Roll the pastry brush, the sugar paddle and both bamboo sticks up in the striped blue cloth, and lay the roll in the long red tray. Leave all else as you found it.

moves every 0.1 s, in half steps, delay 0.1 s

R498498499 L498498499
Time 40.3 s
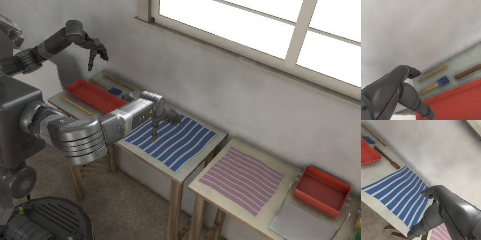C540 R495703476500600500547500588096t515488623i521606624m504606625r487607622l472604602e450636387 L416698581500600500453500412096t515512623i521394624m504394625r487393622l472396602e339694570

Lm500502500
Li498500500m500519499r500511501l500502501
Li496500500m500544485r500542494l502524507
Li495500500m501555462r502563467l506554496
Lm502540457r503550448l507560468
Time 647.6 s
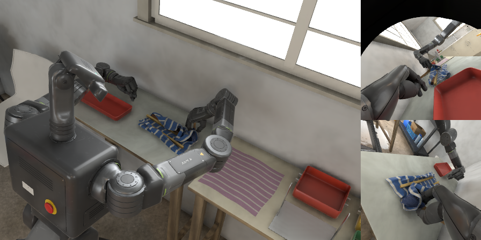C540 R531733510502599510402500517003t515542622i526559626m508560627r490542556l478541551e538685430 L459730560560569458442573537000t515433613i523455623m505463618r490458557l478459552e400698521

Lt502503502i498507496m500496502r500500501
Lt502502502m500497502l501500501
Lt503498499i496508496m500499500
Lt504491494i496511495m499503498
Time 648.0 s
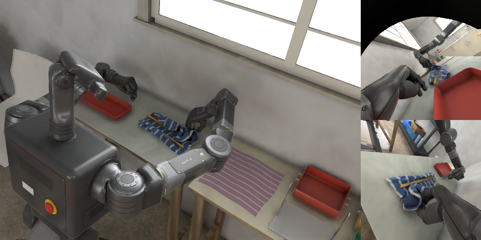C540 R531733510502599510402500517003t515542622i526559626m508560627r490542556l478541551e538685430 L459730560560569458442573537000t514433614i523456623m505462618r490458558l478459552e400698521

Lt504493495i496510495m499502499r500500499
Lt503496498i497510495m500501500
Lt502501501i497508496m500498502
Lt502500500m500498501r500500501
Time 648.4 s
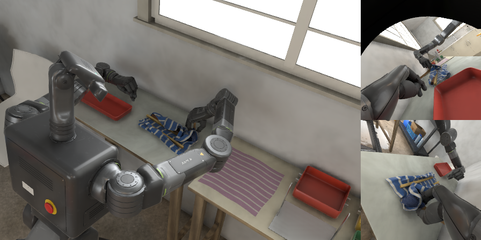C540 R531733510502599510402500517003t515542622i526559626m508560627r490542556l478541551e538685430 L459730560560569458442573537000t513433613i520454624m505463618r490458557l479459553e400698521

Lt506492495i499513493m499502498
Lt506490493i497514493m499503498r500499500l500500499
Lt506489492i497514492m499503497r500499498
Lt504495497i497510495m500501500
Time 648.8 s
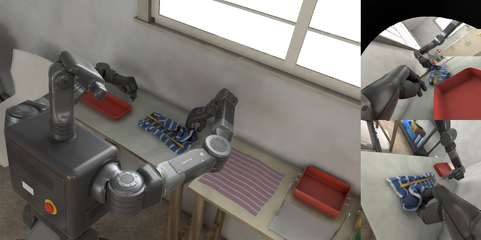C540 R531733510502599510402500517003t515542622i526559626m508560627r490542556l478541551e538685430 L459730560560569458442573537000t515432613i522455623m505463618r490457558l478459552e400698521

Lt503497498i497509495m500500501r500500499
Lt503494496i496510495m500501499
Lt503497498i497509496m500501499
Lt503495497i497510495
Lt504493496i497512494m500502499
Lt506491494i498515492m499503498
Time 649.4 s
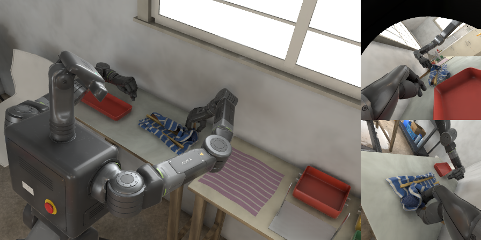C540 R531733510502599510402500517003t515542622i526559626m508560627r490542556l478541551e538685430 L459730560560569458442573537000t513432613i520454624m505463617r490457557l478459551e400698521

Lt505492495i497513493m499502499
Lt504495497i497511494m500501499
Lt503498499i497509496m500499501
Lt502499499i497508496r500500501l500500501
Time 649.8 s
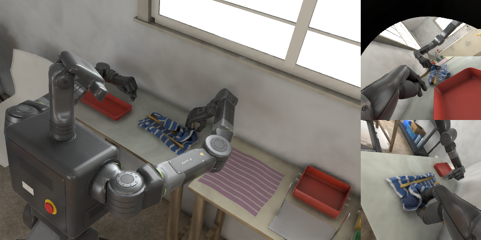C540 R531733510502599510402500517003t515542622i526559626m508560627r490542556l478541551e538685430 L459730560560569458442573537000t516432613i523456623m505463618r490457557l478459551e400698521

Lt502498499
Lt500503502i496505497m500498501r500501501
Lt501501501i496506498m500499501l501500501
Lt501499500i496506497m500499500
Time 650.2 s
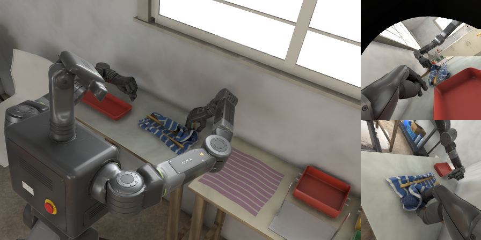C540 R531733510502599510402500517003t515542622i526559626m508560627r490542556l478541551e538685430 L459730560560569458442573537000t516433613i524455623m505462618r490458558l478459552e400698521

Lt503495497i495510495m500501499
Lt504496498i496510495m499500500
Lt504495497i496509496m499501500l500500499
Lt502501500i496505497m500498501
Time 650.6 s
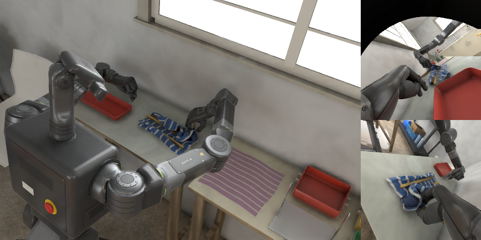C540 R531733510502599510402500517003t515542622i526559626m508560627r490542556l478541551e538685430 L459730560560569458442573537000t517432613i525455623m505462618r490458558l479459553e400698521

Lt499511506i497503499m501493504r500500501l500500501
Lt502504503i499508496m501496503
Lt503496498i497511494m500501500l500500501
Lt501503502i497508496m500497502
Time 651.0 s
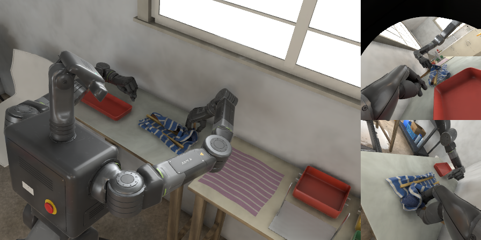C540 R531733510502599510402500517003t515542622i526559626m508560627r490542556l478541551e538685430 L459730560560569458442573537000t516433614i523453624m505462618r490458559l478459553e400698521

hold
Lt504496498i498511495m500500499
Lt504496497i497511495r500500499l501500499
Lt503497498i496509496m500499500
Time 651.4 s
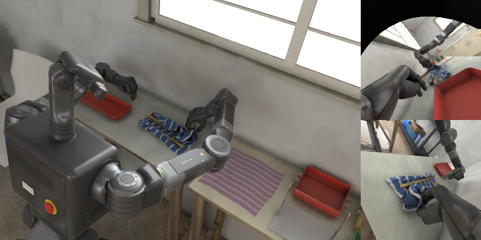C540 R531733510502599510402500517003t515542622i526559626m508560627r490542556l478541551e538685430 L459730560560569458442573537000t515432613i524455623m505463617r490458559l478459553e400698521

Lm500499501
Lt504495496i497513493m499501500
Lt507490493i498516491m499503498r499499499l500499499
Li498516491r499499498
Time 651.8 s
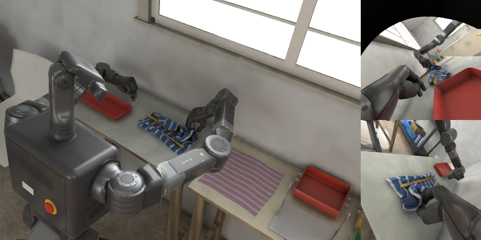C540 R531733510502599510402500517003t515542622i526559626m508560627r490542556l478541551e538685430 L459730560560569458442573537000t514432612i521455623m505463617r490458558l479459553e400698521

Lt504493496i497512494m500502499
Lt503494496i496510495
Lt503494497m500501500
Lt503497498i497510495m499500500
Lt502499500i496508497m500499501r500500501
Lt502503502i498507497m500497502l500501501
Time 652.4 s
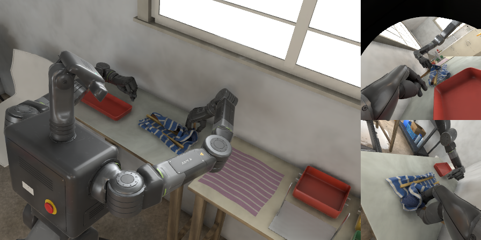C540 R531733510502599510402500517003t515542622i526559626m508560627r490542556l478541551e538685430 L459730560560569458442573537000t516432613i523455623m505463618r490457557l478458552e400698521

Lt502504503i499509496
Lt502504503i498509496m500496503r500501501l500501501
Lt503499499i496509495m500499500l501500501
Lt502501501i497508496m500498501
Lt502505503i498506497m500496502e491510500
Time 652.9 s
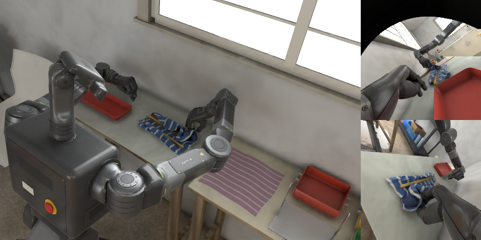C540 R531733510502599510402500517003t515542622i526559626m508560627r490542556l478541551e538685430 L459730560560569458442573537000t514432613i522454623m505463618r490458558l478459553e400698521

L503492490504500500500t501520509i501493502m501484506r500500502l500500502
L508488481507502499500t499538512i501476504m502466508r500501504
L512480473512502499500t498552511i501468502m501462507l501502504
L519476465517504498500t498552513i502471503m501459508r500500502
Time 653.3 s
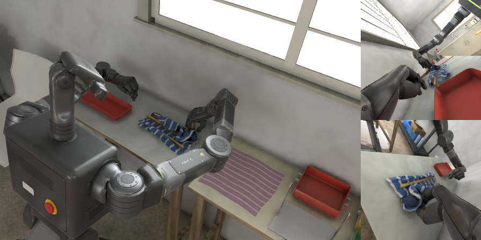C540 R531733510502599510401500517003t515542622i526559626m508560627r490542556l478541551e539685430 L460729558559570460443572540000t516432611i523450624m505458616r490459561l478459555e394704520

L526470455524506497500i502474503r500500502l500501504
L533464447529508497500t498548515m501460512r500500502l500500502
L536462440530508498500t498549515m501461512r500500502l500500502
L537460438531508496500t498548515r500500502
